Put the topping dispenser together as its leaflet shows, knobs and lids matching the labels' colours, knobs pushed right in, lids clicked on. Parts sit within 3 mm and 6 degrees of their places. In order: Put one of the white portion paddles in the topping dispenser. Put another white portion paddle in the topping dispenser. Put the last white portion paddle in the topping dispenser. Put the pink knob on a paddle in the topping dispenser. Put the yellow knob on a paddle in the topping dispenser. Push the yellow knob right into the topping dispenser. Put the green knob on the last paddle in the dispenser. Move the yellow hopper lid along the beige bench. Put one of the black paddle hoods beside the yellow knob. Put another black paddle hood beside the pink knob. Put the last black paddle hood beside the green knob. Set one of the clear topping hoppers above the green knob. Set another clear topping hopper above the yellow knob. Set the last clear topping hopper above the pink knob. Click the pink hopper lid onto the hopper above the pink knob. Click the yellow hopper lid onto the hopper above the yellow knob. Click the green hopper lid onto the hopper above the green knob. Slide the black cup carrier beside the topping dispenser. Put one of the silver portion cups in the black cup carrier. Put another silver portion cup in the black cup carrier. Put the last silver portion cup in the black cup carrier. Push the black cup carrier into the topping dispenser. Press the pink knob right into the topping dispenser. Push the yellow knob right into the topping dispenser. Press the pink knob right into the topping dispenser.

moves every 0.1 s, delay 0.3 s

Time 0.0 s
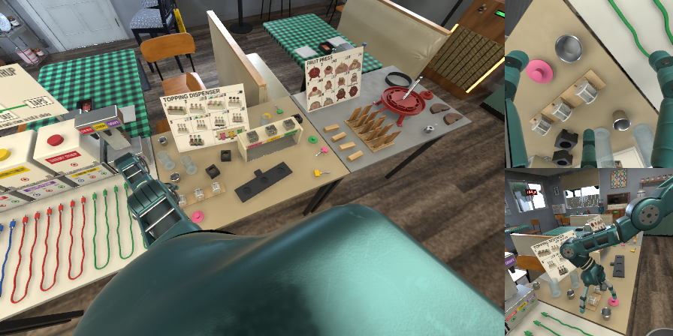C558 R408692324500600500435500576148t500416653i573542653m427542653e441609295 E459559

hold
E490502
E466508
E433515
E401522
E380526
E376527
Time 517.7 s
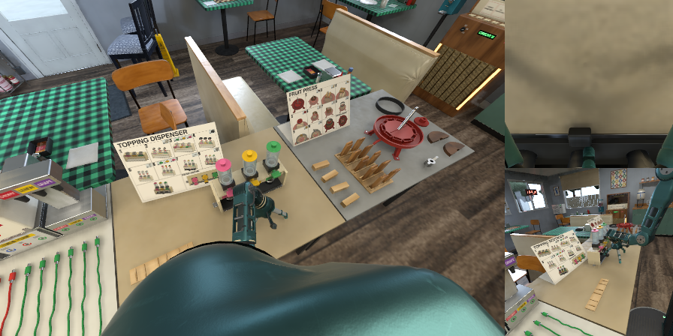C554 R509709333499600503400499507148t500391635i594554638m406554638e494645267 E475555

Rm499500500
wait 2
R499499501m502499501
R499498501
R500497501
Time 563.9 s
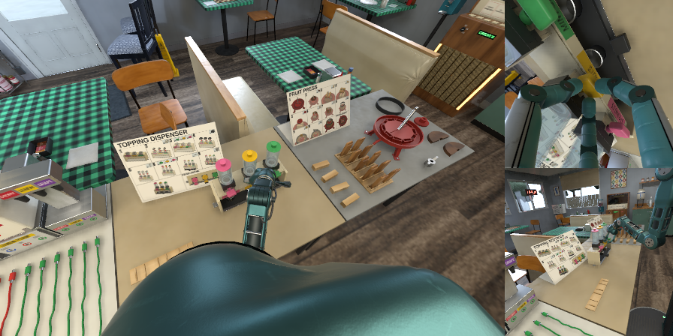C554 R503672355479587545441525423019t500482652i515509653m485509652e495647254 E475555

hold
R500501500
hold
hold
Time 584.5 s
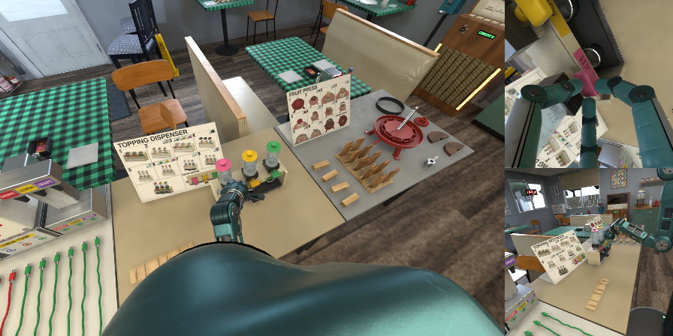C554 R479672342478587545441525423019t500482653i515509653m485509652e495647242 E475555

R500501500
R500501500
Rt500499500
hold
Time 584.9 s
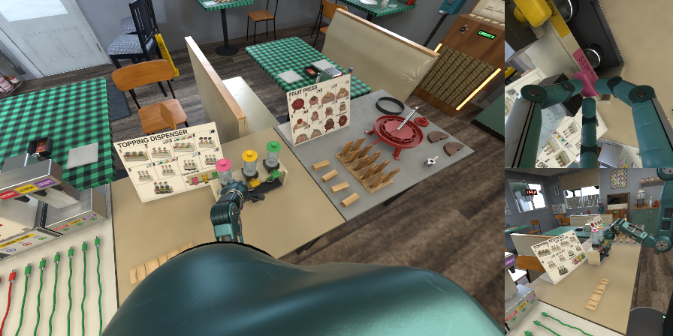C554 R479672342478587545441525423019t500482653i515509653m484509652e495647242 E475555

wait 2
R500500500
R500499500
hold
R500498501
R500498501
R500498500
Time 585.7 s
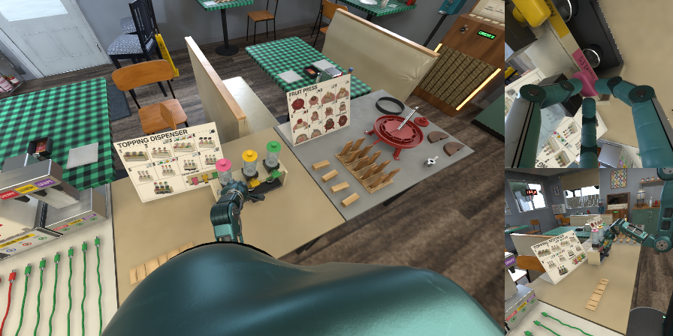C554 R479672342479587545441525423019t500482652i515509653m484509652e495647242 E475555

hold
R500499500
R501498500
R500497500
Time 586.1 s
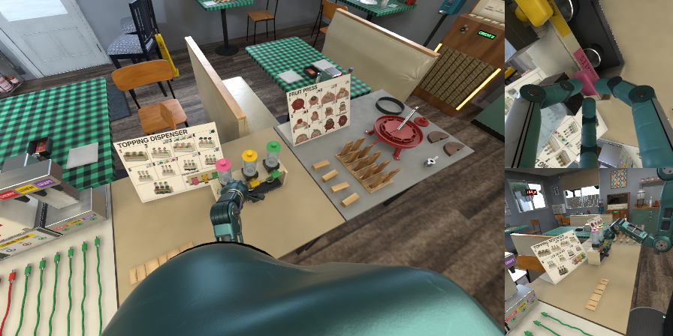C554 R479672342479587545441525423019t500482652i515509653m484509652e495647242 E475555

R500497500
hold
R500498500
hold
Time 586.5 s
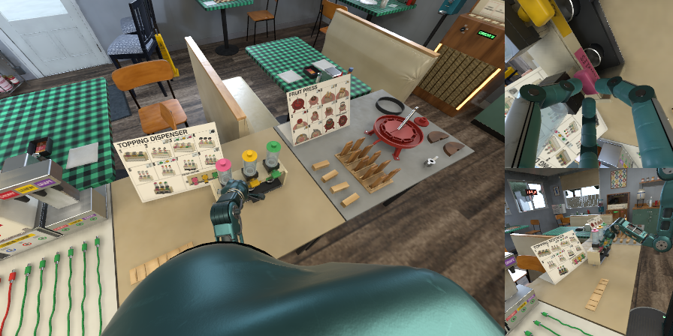C554 R479671342479587545441525423019t500482652i515509653m484509652e495647242 E475555

hold
hold
R500499498i501501500m499500500
R501497496t500498500i502501500m498501500
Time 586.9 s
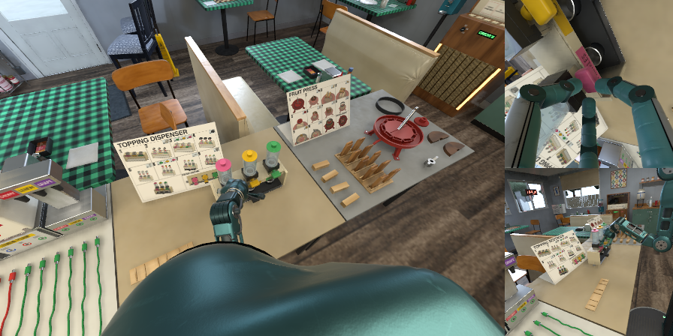C554 R479670342479587545441525423019t500482652i515509653m484509652e495648242 E475555

R503496494
R505496492499500500500t500498500i502501500m498501500
R509498490498501500500t500495500i505503500m495503500
R513500490496502500500t500498500i503501500m498501500
R516501490495504500500t500493500i507504500m494504500
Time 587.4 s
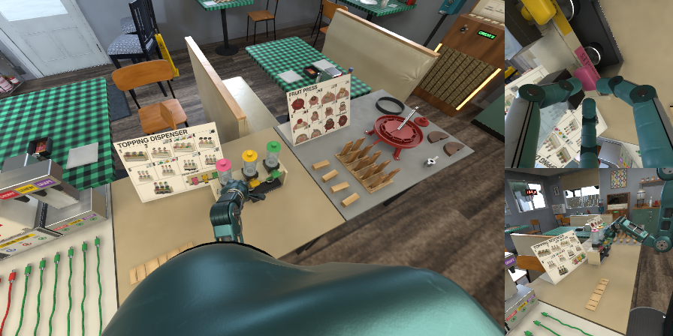C554 R479669341479587545441525423022t500480653i517510653m483510652e495647241 E475555

R519502490494505500500t500498500i502501500m498501500
R519504490493506500500t500493500i506504500m494504500
R519505490493506499500t500498500i502501500m498501500
R520506490494506499500t500493500i506504500m494504500
